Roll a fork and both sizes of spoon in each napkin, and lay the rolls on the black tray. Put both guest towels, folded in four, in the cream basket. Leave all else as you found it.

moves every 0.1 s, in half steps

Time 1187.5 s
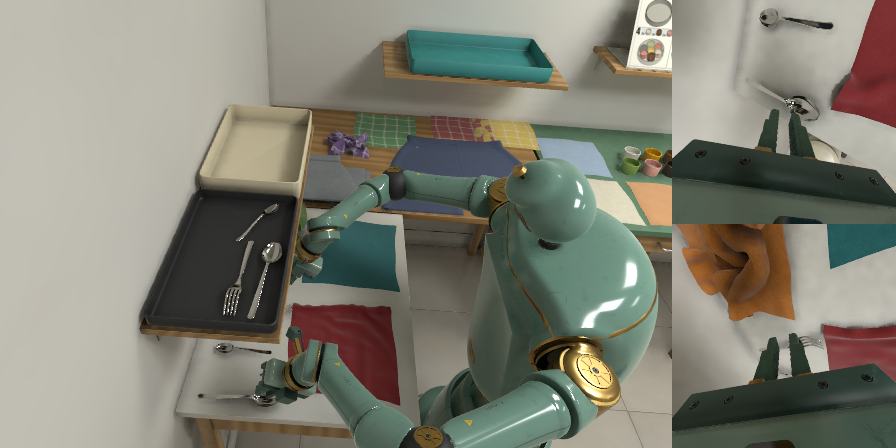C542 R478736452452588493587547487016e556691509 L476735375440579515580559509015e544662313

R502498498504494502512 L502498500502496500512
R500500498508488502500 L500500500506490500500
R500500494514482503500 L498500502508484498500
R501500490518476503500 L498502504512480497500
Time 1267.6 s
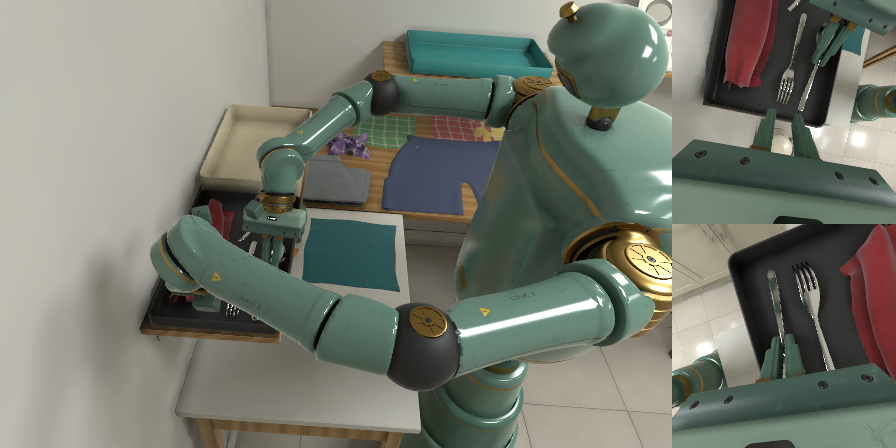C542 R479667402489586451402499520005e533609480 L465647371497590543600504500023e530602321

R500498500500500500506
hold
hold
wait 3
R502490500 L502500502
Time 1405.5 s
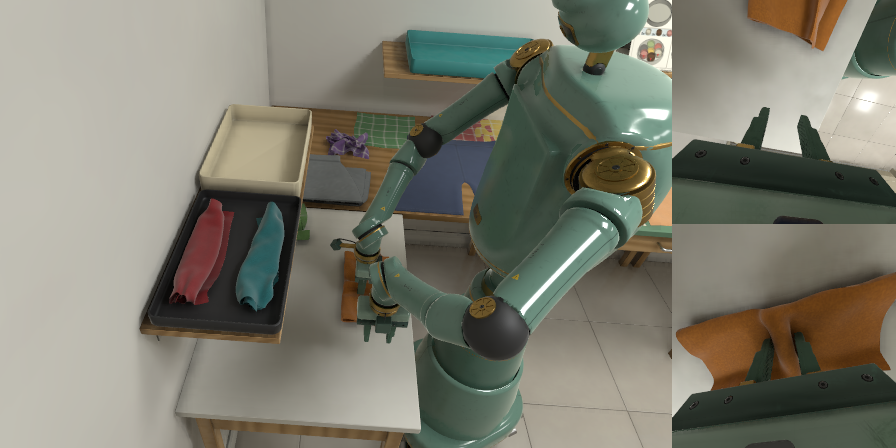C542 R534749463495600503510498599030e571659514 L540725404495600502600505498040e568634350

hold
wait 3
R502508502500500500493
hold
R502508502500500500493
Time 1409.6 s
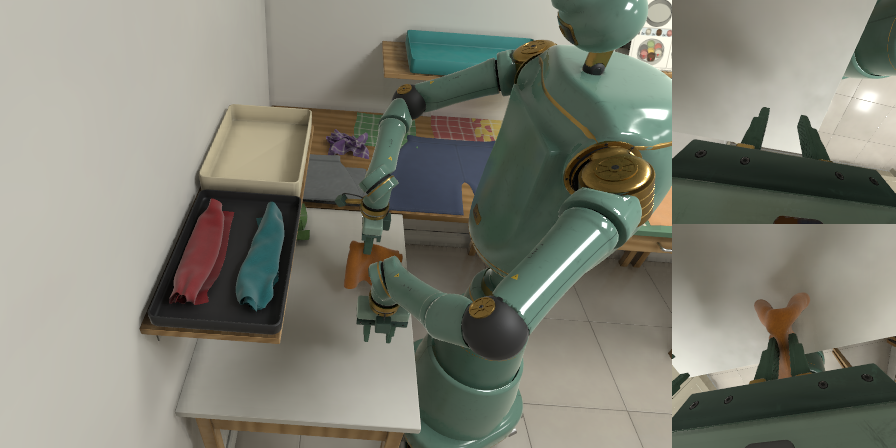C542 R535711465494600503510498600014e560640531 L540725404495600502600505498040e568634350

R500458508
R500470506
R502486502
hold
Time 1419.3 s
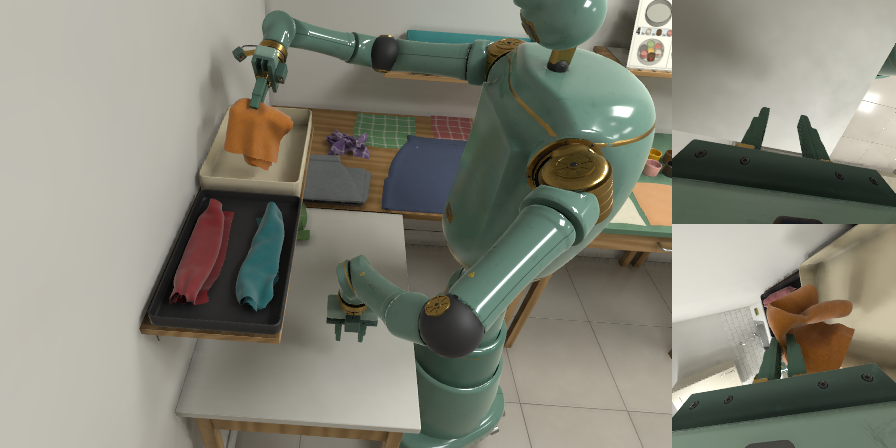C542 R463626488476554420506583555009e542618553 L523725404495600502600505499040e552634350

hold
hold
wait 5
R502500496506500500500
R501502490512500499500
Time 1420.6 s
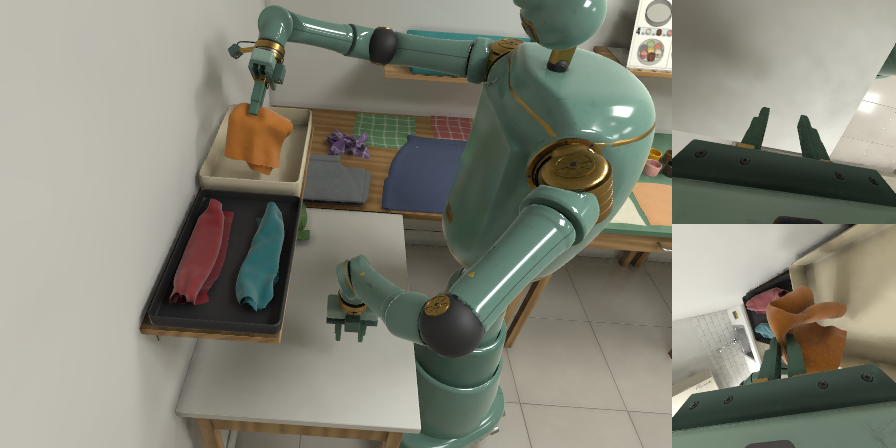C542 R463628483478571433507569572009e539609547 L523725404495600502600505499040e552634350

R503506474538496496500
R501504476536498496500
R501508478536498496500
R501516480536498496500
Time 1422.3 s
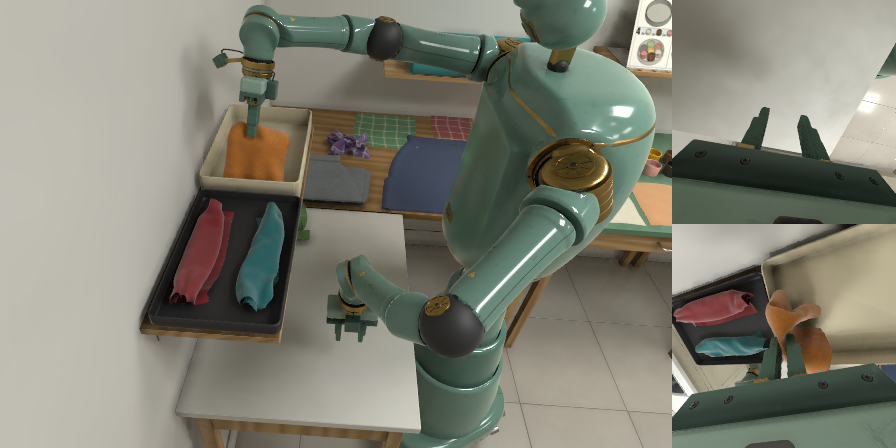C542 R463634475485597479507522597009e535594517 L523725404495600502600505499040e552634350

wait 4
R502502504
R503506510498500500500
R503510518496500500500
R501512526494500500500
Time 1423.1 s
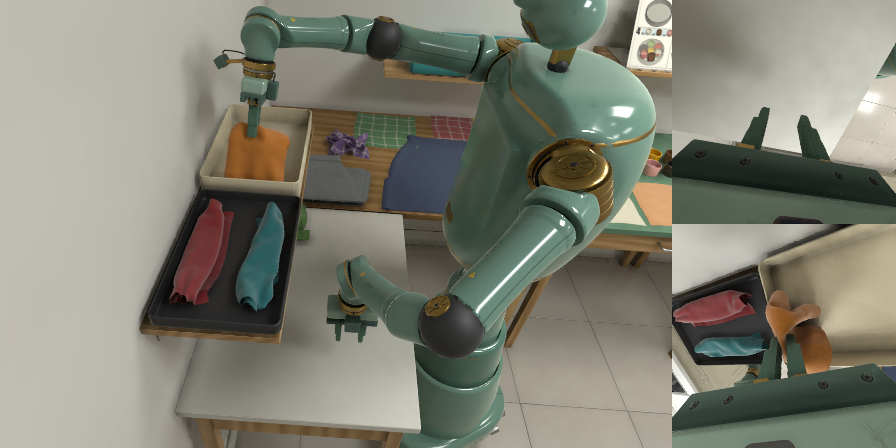C542 R463636477485596477507524597009e535596521 L523725404495600502600505499040e552634350

R502514530494500500500
R504518530494500500500
R504520530492500500500
R502520530490500501500
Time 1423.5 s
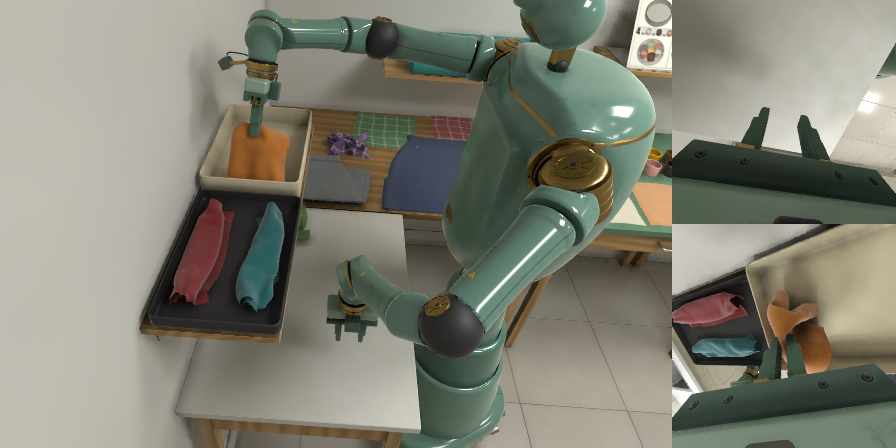C542 R463639482485595473507528596009e535599531 L523725404495600502600505499040e552634350

R502520532490500501500
R502520534488500501500
R502520532488500499500
R500520530488500501500
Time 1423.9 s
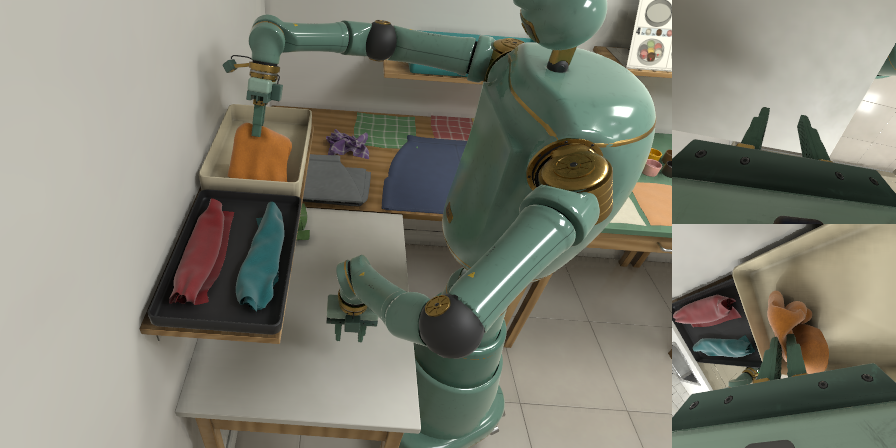C542 R463644490485592465507536593009e537604539 L523725404495600502600505499040e552634350

R499520524488500501500
R501522522490500501500
R501520520490500501500
R499518518488500501500
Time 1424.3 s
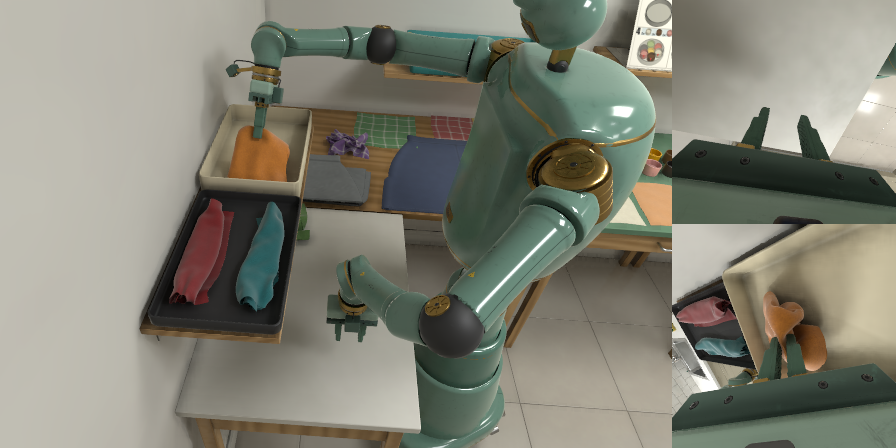C542 R463649495484589458507543590009e538609545 L523725404495600502600505499040e552634350

R499520520488500501500
R501520520488500501500
R503516516492500500500
R503510512494500500500
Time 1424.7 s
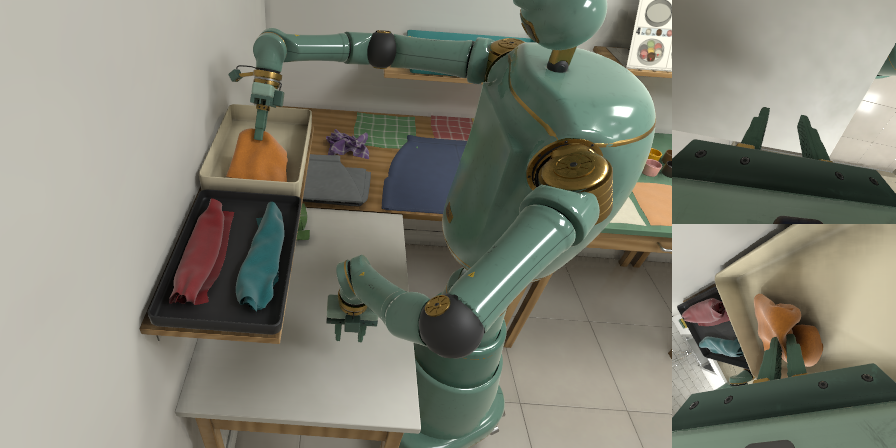C542 R463653499484586452507550586009e540613548 L523725404495600502600505499040e552634350

R502504504
hold
hold
hold
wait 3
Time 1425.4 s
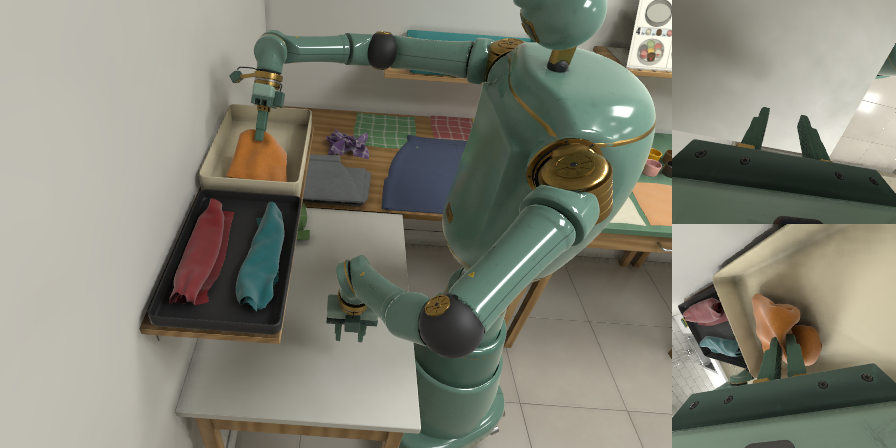C542 R463654499484585450507551586009e540614549 L523725404495600502600505499040e552634350

hold
R500502502498500500500
R500506506496500500500
R503510510492500500500
R503512514488500503500
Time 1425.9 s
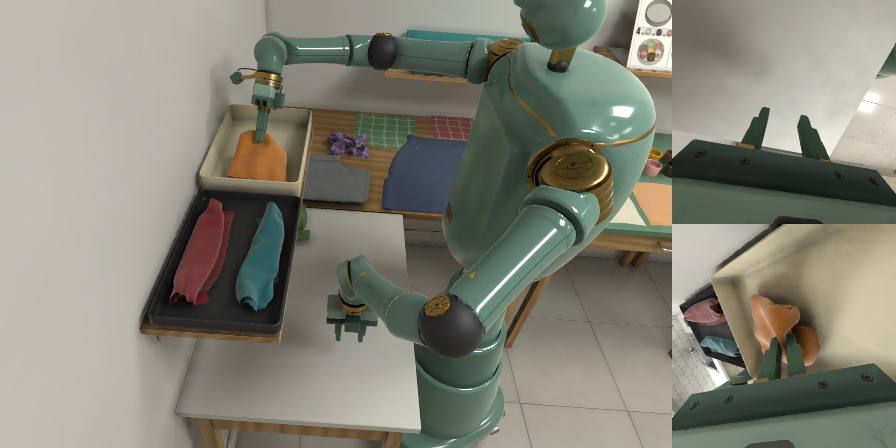C542 R463655501484584448507553584009e541615550 L523725404495600502600505499040e552634350

R501514514486500503500
R499516514488500501500
R497516512488500501500
R496516508488500501500
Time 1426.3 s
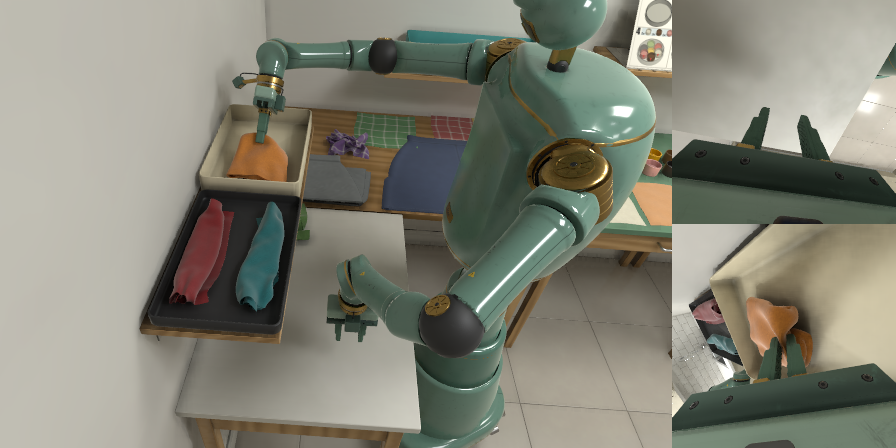C542 R463659504483579441506561579009e542619552 L523725404495600502600505499040e552634350

R498516506488500501500
R498516506490500499500
R496516506490498499500
R496516504490498501500
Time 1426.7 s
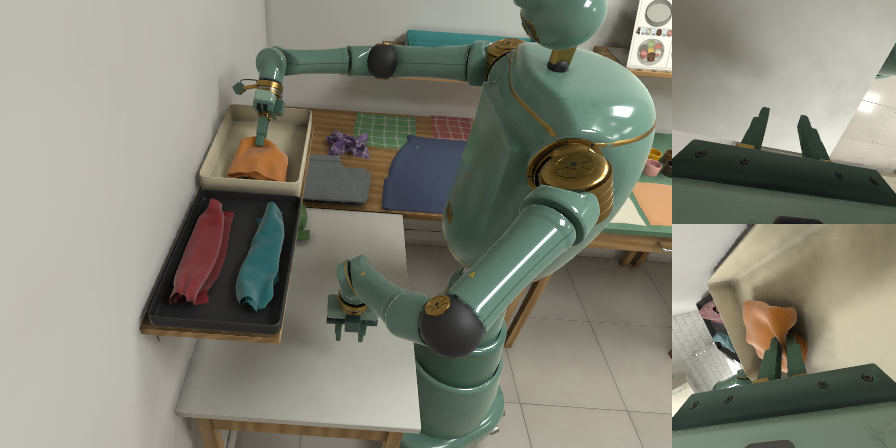C542 R462662505484574435506567574009e542622550 L523725404495600502600505499040e552634350

R498514500492500500500
R500510502494500500500
R500506502
hold
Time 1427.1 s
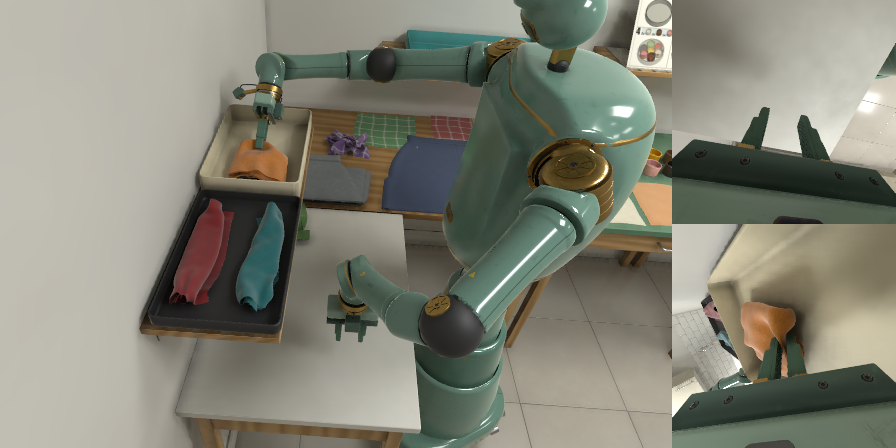C542 R462664505484571431506570571009e541623549 L523725404495600502600505499040e552634350

hold
hold
hold
R502498500500500500521
R502498502
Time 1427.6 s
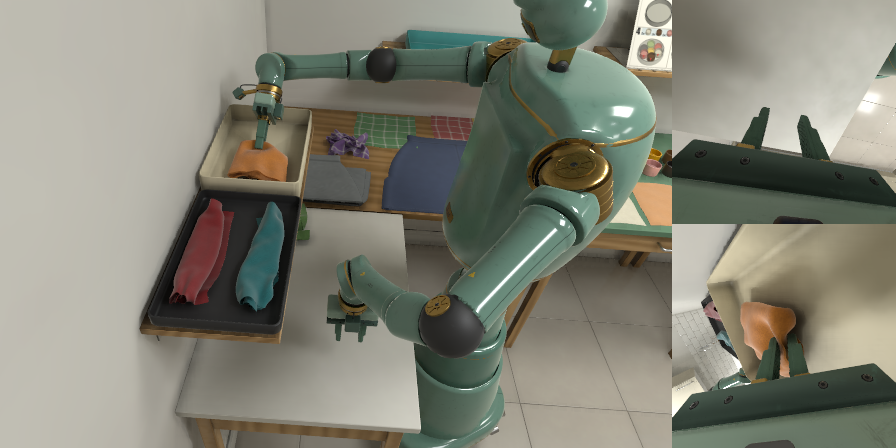C542 R462664505484571431506570571012e541623549 L523725404495600502600505499040e552634350

R500496502
R500492504
R502490504502500500500
R502490508
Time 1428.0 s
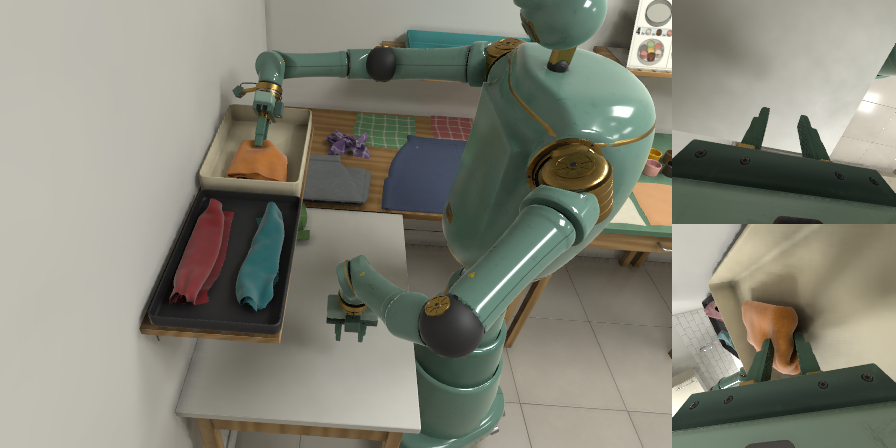C542 R462663506484571431506570571030e542623549 L523725404495600502600505499040e552634350

R503484514504500500500
R505478520508500500500
R505474522510500499500
R503474522510500499500
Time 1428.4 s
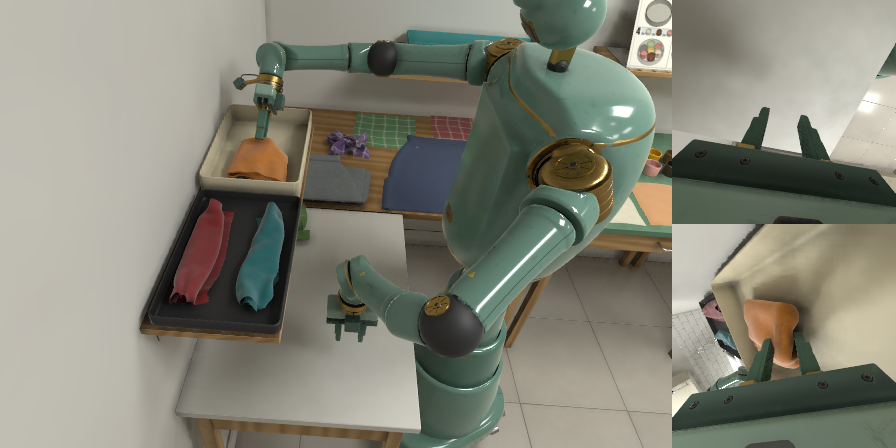C542 R462659510484574435506566575030e542620552 L523725404495600502600505499040e552634350

R503472518510500499500
R505468512510500499500
R510464503516500501500
R516456497522500501500
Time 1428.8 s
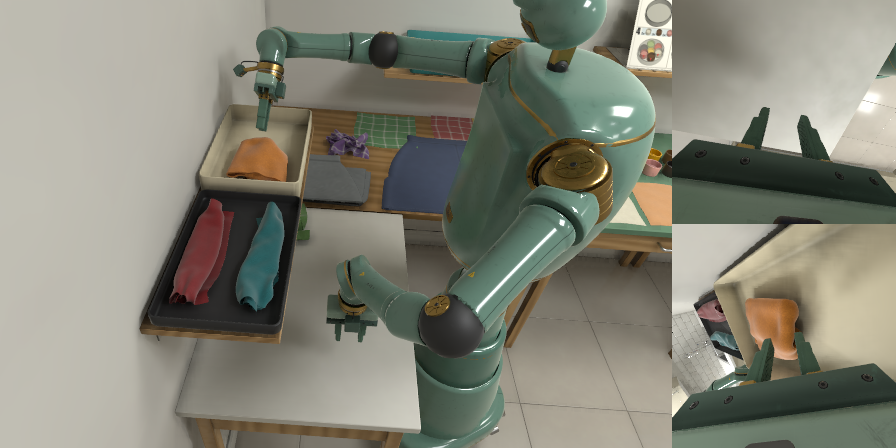C542 R463654512484579440507561579030e543615555 L523725404495600502600505499040e552634350

R522452493526502501500
R524450491526502501500
R524450491526502503500
R522452491524500503500
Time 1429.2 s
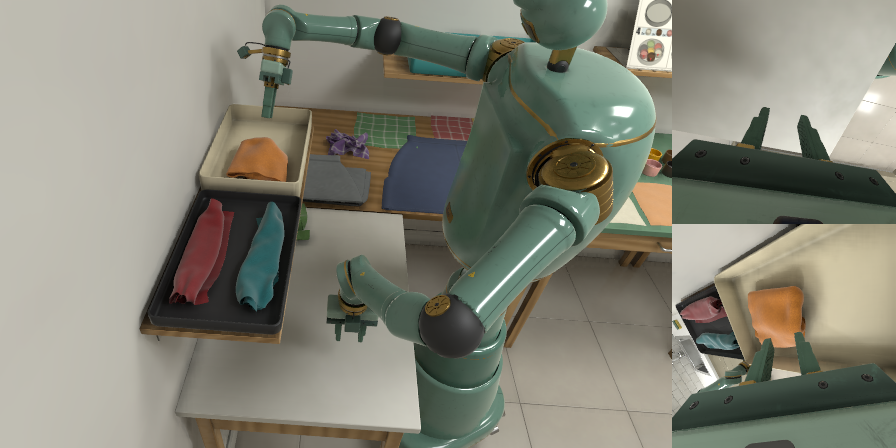C542 R468642510482589459507543590030e544606558 L523725404495600502600505499040e552634350

R518458493520500501500
R512466493516502501500
R506482496510502499500
R504494498
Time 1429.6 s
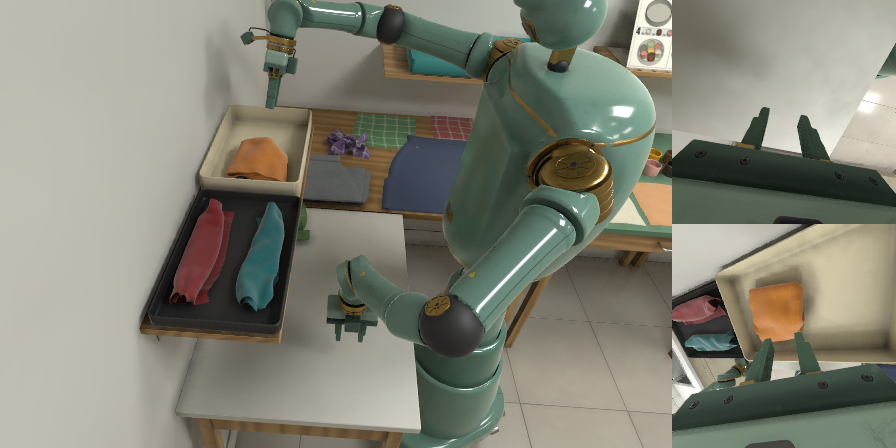C542 R470635509481593470508532594030e544600557 L523725404495600502600505499040e552634350

hold
hold
R502500496502494502520
R504500492506488504500
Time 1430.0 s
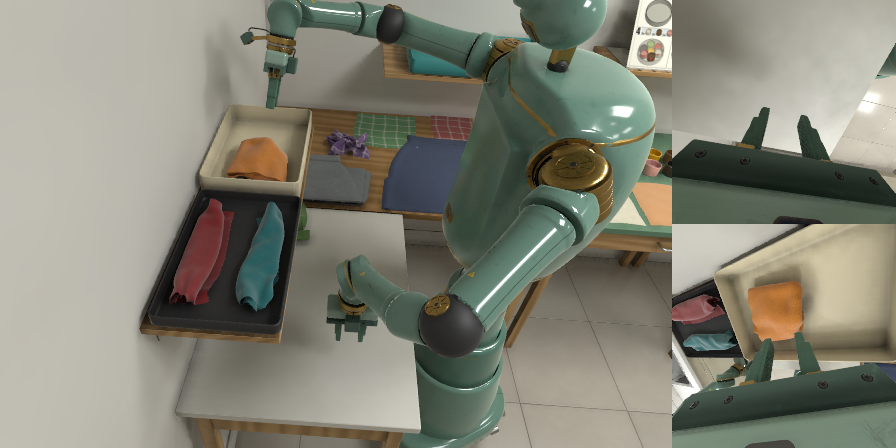C542 R470636509481594470506532595039e544600557 L523725404495600502600505499040e552634350

R509502483510480507500
R513504477513474511500
R513506475515470511500e496500492
R513504475515470511500e495498488
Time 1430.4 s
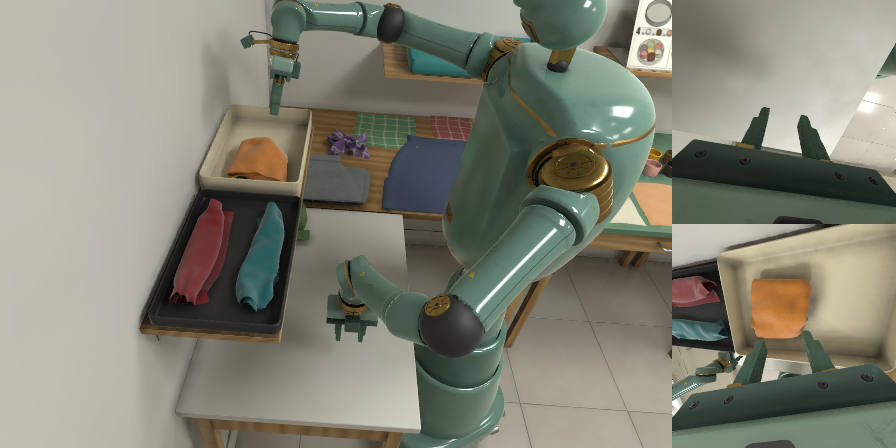C542 R472636505480595475487523597050e543599556 L523725404495600502600505499040e552634350

R511506475515470511500e496496492
R511506475515470511500e495494490
R513508477517470509500e495496490
R513504477515470511500
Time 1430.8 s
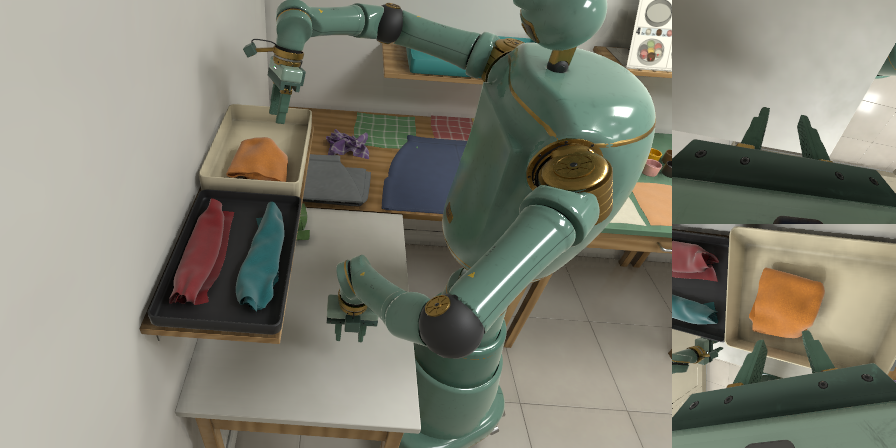C542 R475638499477595481464510593050e542598554 L523725404495600502600505499040e552634350

R515504477515470511500
R515506479515470511500
R511504479515470509500
R511506479514470507500
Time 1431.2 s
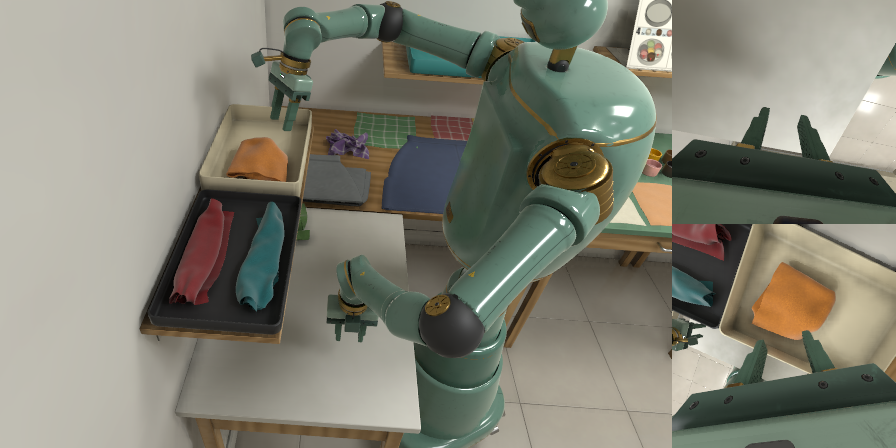C542 R477639494473595486444497583050e542597552 L523725404495600502600505499040e552634350

R511506479516470505500
R511508481518468503500
R511508485518470501500
R511508487516470499500
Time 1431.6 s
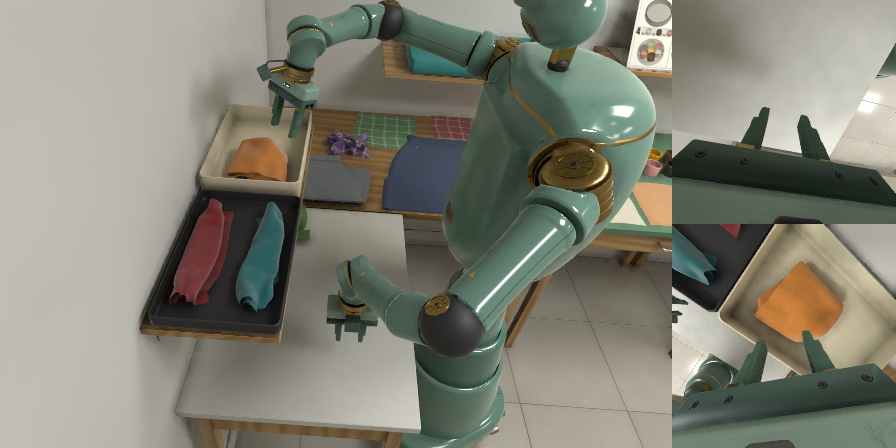C542 R479641491473596491429486569050e541594549 L523725404495600502600505499040e552634350

R509508487516470497500
R509510485518470497500
R509510487518470497500
R511510487518470497500
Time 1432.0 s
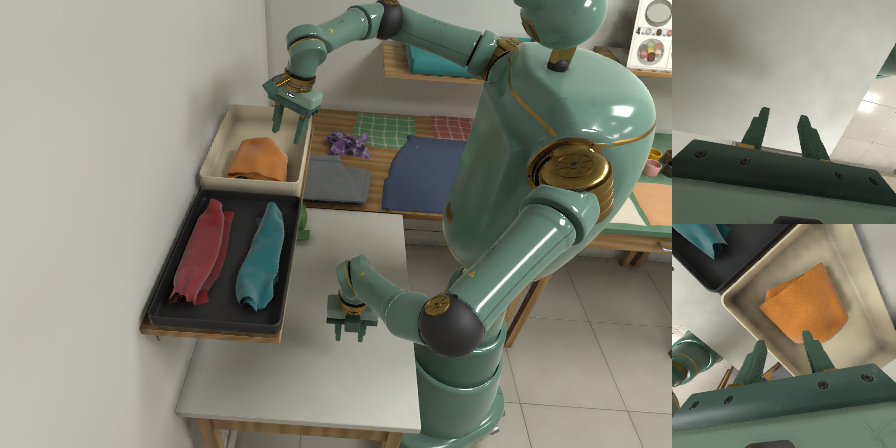C542 R482643487476597498414479547050e539592544 L523725404495600502600505499040e552634350

R511508489518470499500
R509506487518470499500
R509506487518470497500
R511506487518470497500
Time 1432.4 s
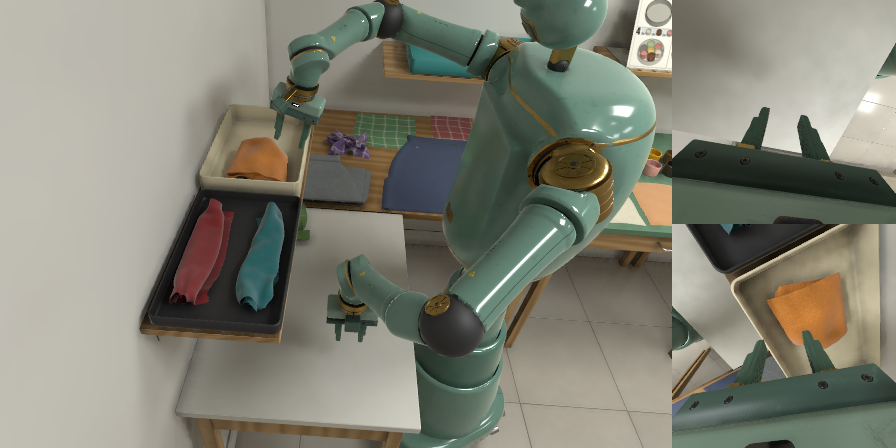C542 R484645485477597506406476523050e538590538 L523725404495600502600505499040e552634350

R509506489518470499500
R510508491518470499500
R509508487518470497500
R507508488518470497500
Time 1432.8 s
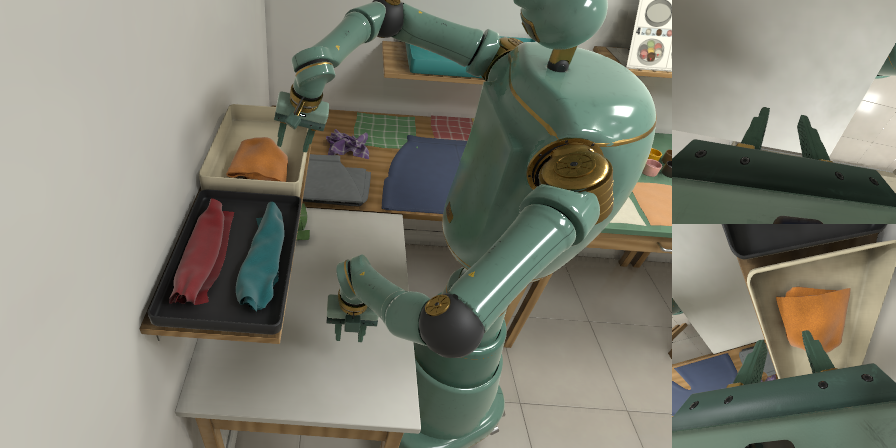C542 R486647482476596514403476498050e538587533 L523725404495600502600505499040e552634350

R505506488514476499500
R506502492508484500500
R504500498
hold
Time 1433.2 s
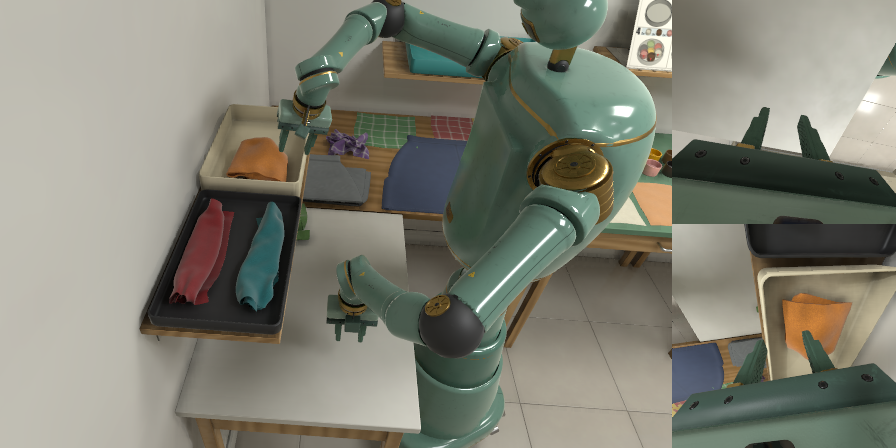C542 R487648480475595517404477484050e538586530 L523725404495600502600505499040e552634350

hold
hold
R508500508
R515500519498502500500
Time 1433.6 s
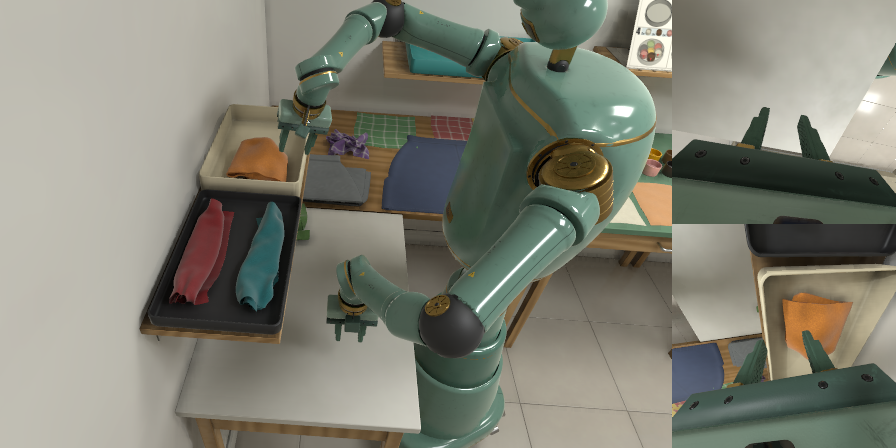C542 R487648481475595517404477484050e538586531 L523725404495600502600505499040e552634350

R526502535496506502500
R532502544496508502500
R535502548496508502500
R535500546494508500500
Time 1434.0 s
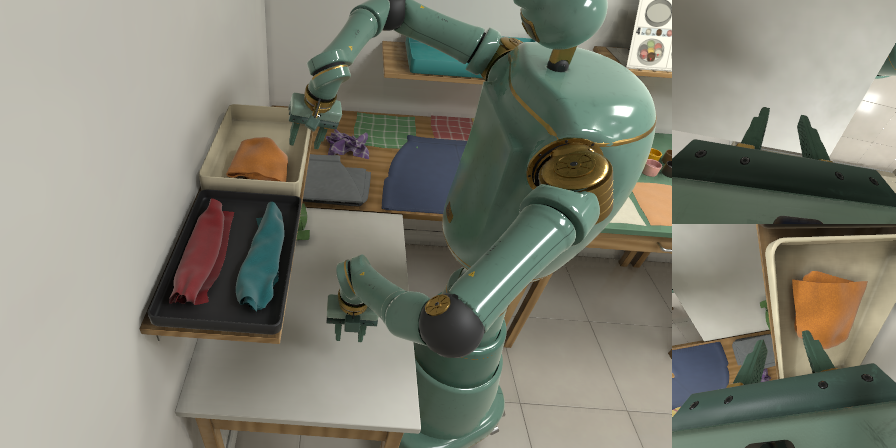C542 R492649488474595516404475489050e540586542 L523725404495600502600505499040e552634350

R537502548494508500500
R539504550494508500500
R539504550494508500500e527512563
R537500546496506500500
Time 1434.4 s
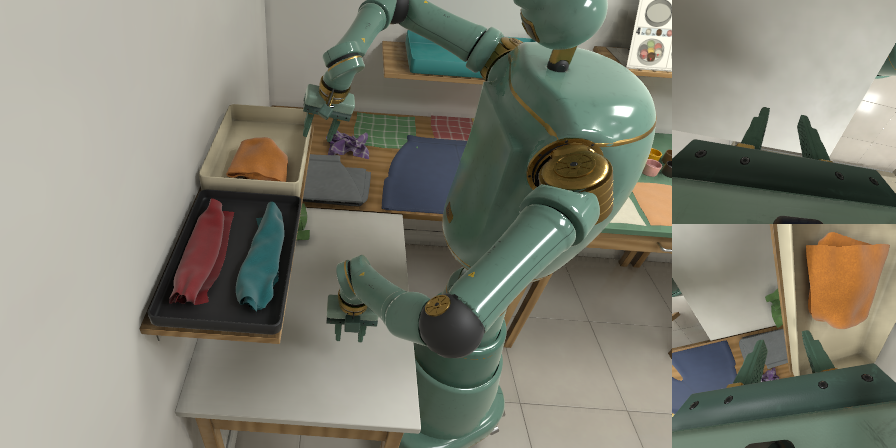C542 R501649500474596513404474496050e546587556 L523725404495600502600505499040e552634350

R528500537496506500500
R519500525
R509500512
R502500504
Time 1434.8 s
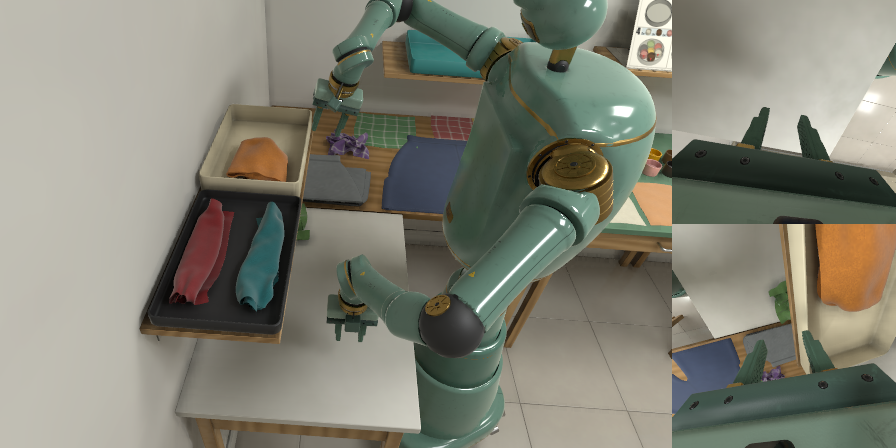C542 R505650506473596511404473499050e550588563 L523725404495600502600505499040e552634350

hold
hold
R490496495496502498505
R473492487492504496500
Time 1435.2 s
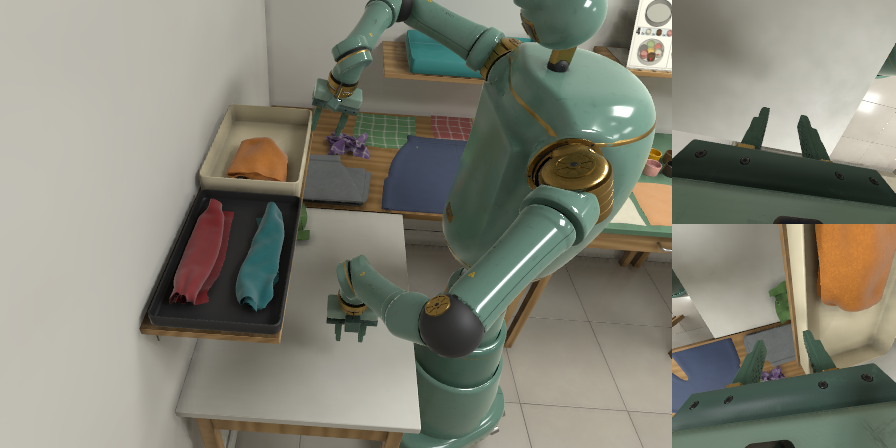C542 R505650506474596511403474500052e549588562 L523725404495600502600505499040e552634350

R451488477486504493497
R432484468481504491500
R424488466481504491500
R424494468483504491500
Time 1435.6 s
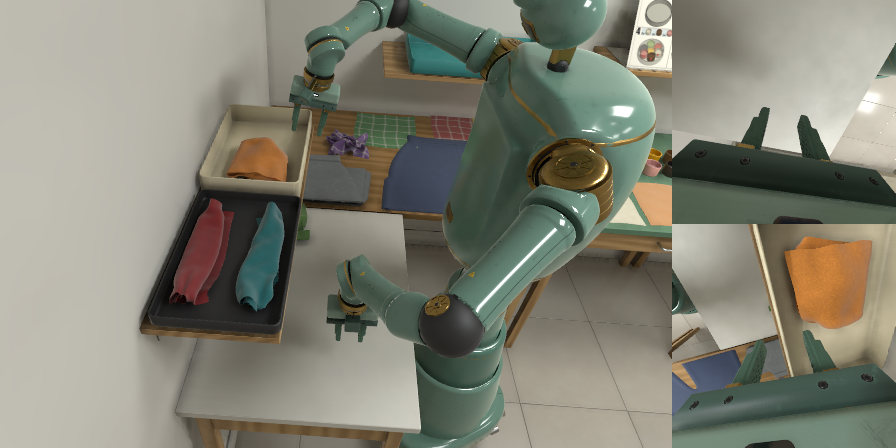C542 R491647499481598500402481506052e545590555 L523725404495600502600505499040e552634350

R428502472485504491500
R431510476488504493500
R429516480490502495500
R427516482490502495500
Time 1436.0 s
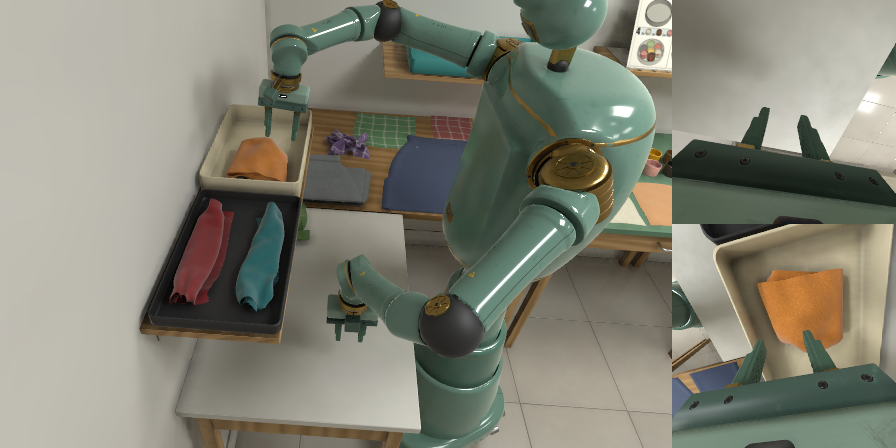C542 R476649494488599492401489510052e538594542 L523725404495600502600505499040e552634350

R437520485492502494500
R451522487494502494500
R473528491
R490532495500500498500
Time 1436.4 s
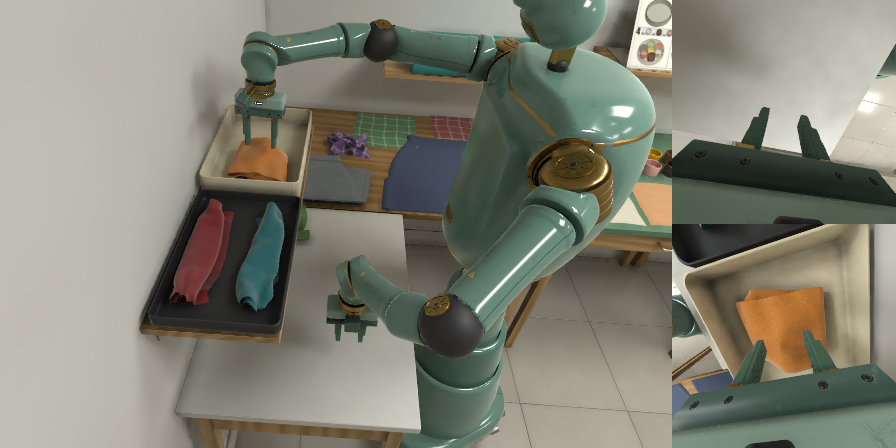C542 R465654491493599487401494512052e535600525 L523725404495600502600505499040e552634350

R496532498500500498500
R496532498500500498500
R496528498
R498524500
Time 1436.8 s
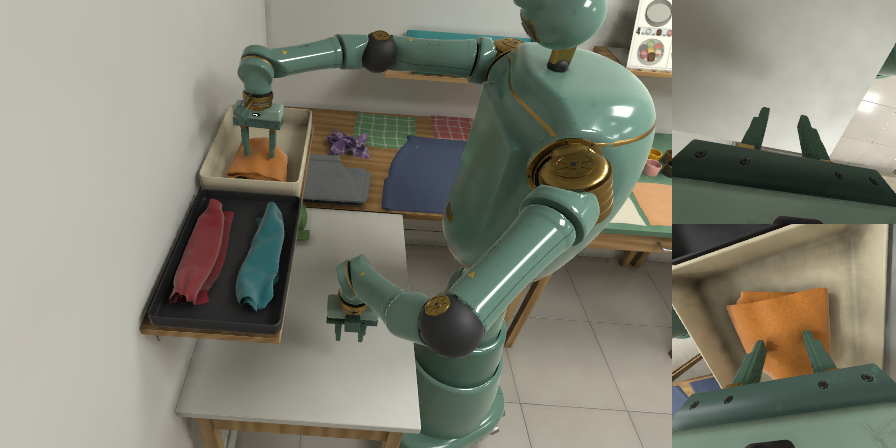C542 R464660491495599487401496512052e534604521 L523725404495600502600505499040e552634350

R500520500
R502518500500500500500
R502514502
R500510502
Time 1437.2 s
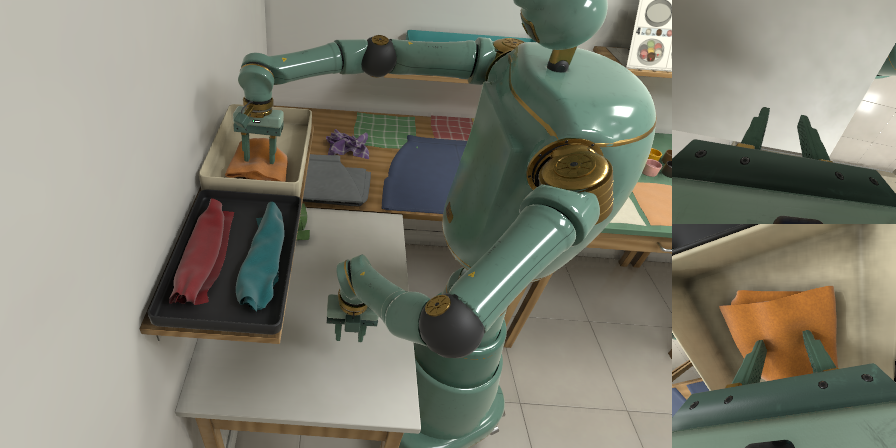C542 R464664491494599487401496512052e534606521 L523725404495600502600505499040e552634350

R500506502
hold
R500504502
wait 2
R500504502
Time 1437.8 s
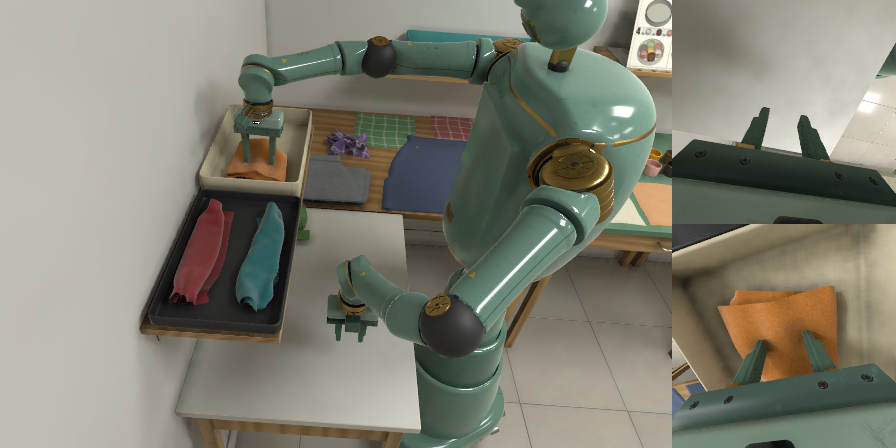C542 R464665491494599487401496511052e534607520 L523725404495600502600505499040e552634350

R500508500
R500510500
hold
R500508502
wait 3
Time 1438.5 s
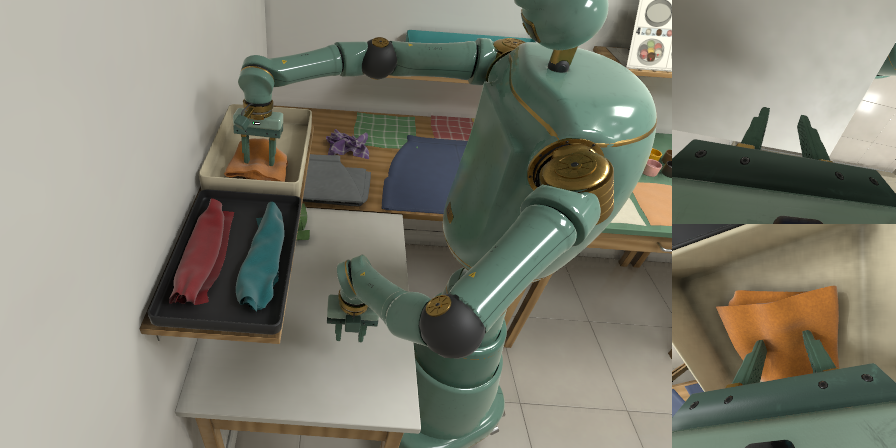C542 R464665491494599487401496512052e534607520 L523725404495600502600505499040e552634350

R502508502500500498510
hold
hold
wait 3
R500506500500500500511
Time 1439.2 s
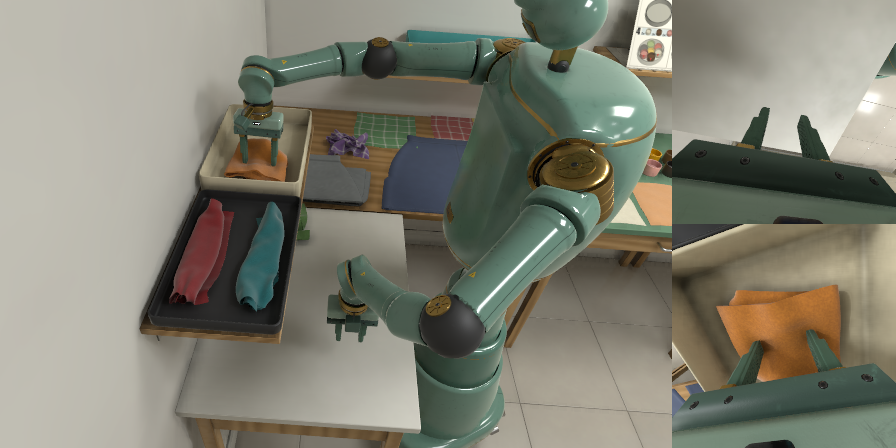C542 R464665491494599486401496512061e534607520 L523725404495600502600505499040e552634350

hold
R500506502
hold
hold
R500506502
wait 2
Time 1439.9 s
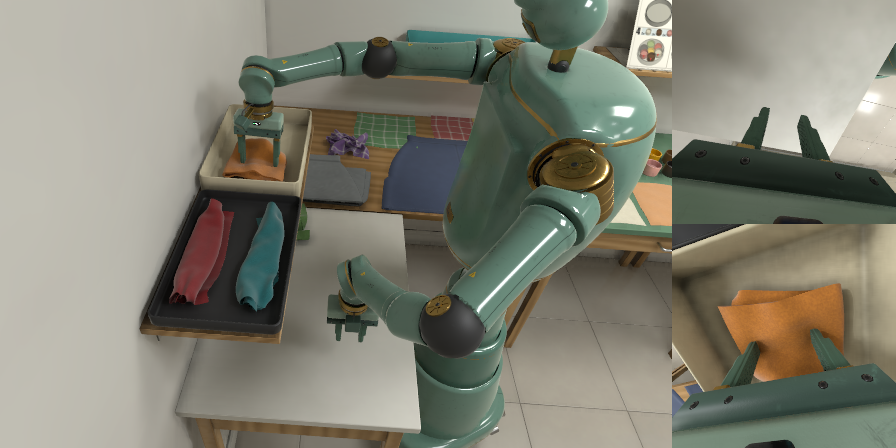C542 R464666491494599486401496512071e534607520 L523725404495600502600505499040e552634350

R500506502502500498511
hold
hold
hold
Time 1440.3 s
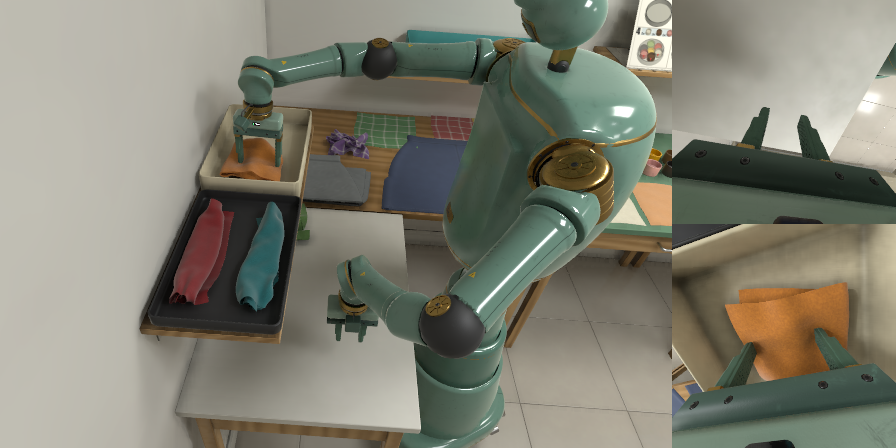C542 R464666491494599487401496511082e534607519 L523725404495600502600505499040e552634350

hold
hold
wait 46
R504504498498500498500
R504504494
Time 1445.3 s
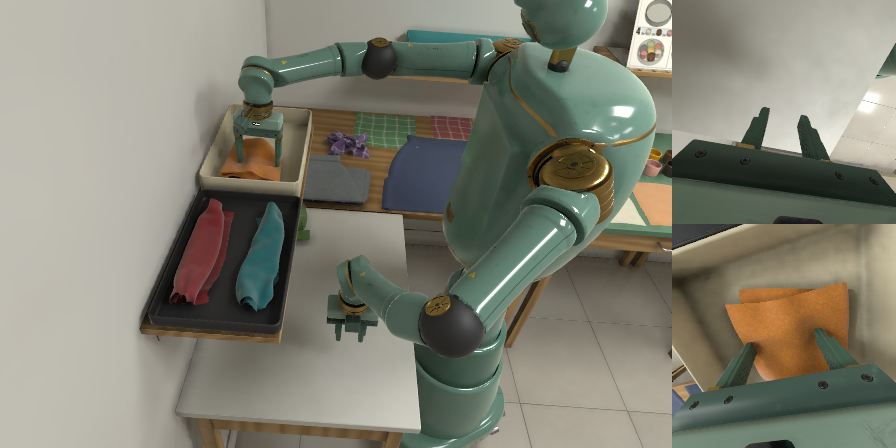C542 R464666491494599486401495512082e534607520 L523725404495600502600505499040e552634350

R503504490498500498500
R503504488496500498500
R503504486
R503504488496498498500
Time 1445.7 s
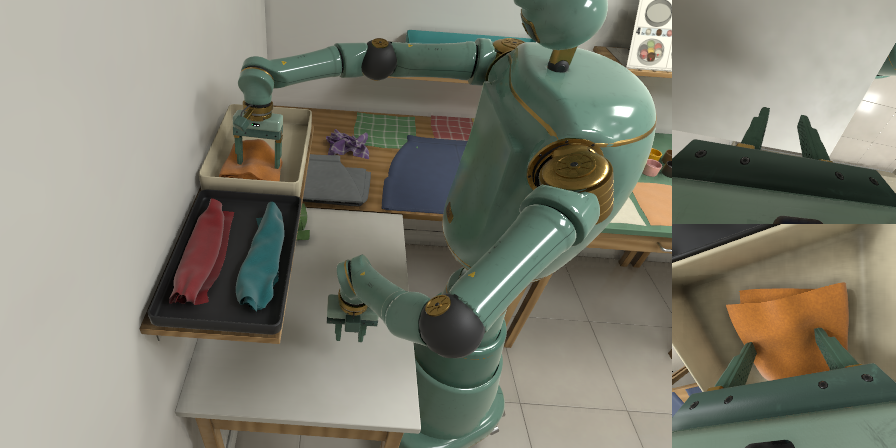C542 R464666489494599485401496512082e534607519 L523725404495600502600505499040e552634350

R503504488496498498500
R503504490496500498500
R503504490496500498500
R503504490
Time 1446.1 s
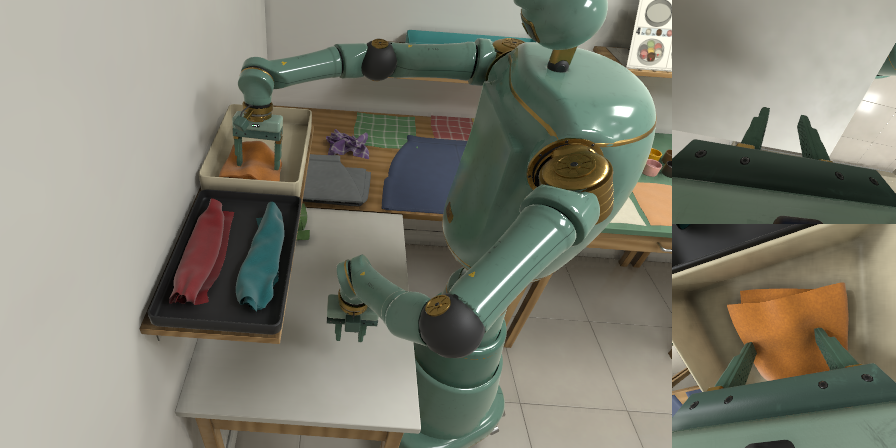C542 R464665487494598482401496512082e534608519 L523725404495600502600505499040e552634350

hold
hold
R504504498498500498497
R504504498498500498490
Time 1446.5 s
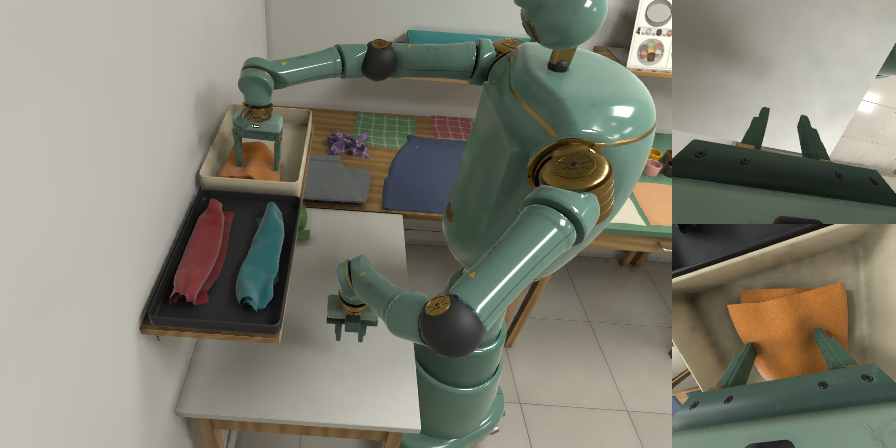C542 R464665486494598482401496512081e534608518 L523725404495600502600505499040e552634350

hold
R504504498500500498509
hold
hold
